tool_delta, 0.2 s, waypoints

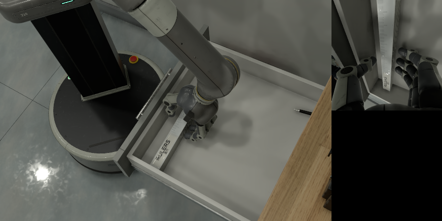R -104 1044 509, -40 92 6, 77 37 -51, 54, tips 0 -40 175, 30 38 179, 0 37 178, -30 37 178. Camera 1091, -13 88 46, 99 15 0

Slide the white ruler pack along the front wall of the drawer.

R494493469500500499499t500500500i500499500m500499500r500500500
